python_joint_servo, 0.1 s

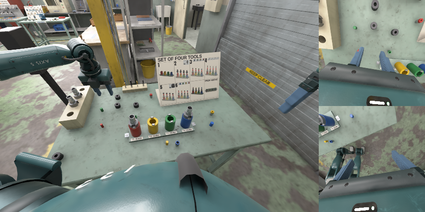R joints 113 68 -90 110 -74 107 -151, 389 -326 1099, 0 0 -100, 26 -97 0, 110. L joints 104 68 -105 105 -93 81 -127, 468 360 970, 16 4 -99, 28 -96 0, 46. Torso joints 386. Base. Head 12 46. Camera 108 16 1315, 68 14 -72, 21 -98 0
right.servo_j([1.974, 1.194, -1.566, 1.921, -1.290, 1.874, -2.630])
right.gripper.move(0.110)
left.servo_j([1.819, 1.191, -1.828, 1.827, -1.618, 1.422, -2.221])
left.gripper.move(0.046)
torso.move(0.386)
base.move(0.000, 0.000, 0.000)
head.move(0.208, 0.801)

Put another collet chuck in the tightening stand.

right.servo_j([1.973, 1.194, -1.567, 1.921, -1.291, 1.873, -2.630])
left.servo_j([1.810, 1.253, -1.817, 1.720, -1.602, 1.463, -2.253])
torso.move(0.387)
head.move(0.206, 0.800)
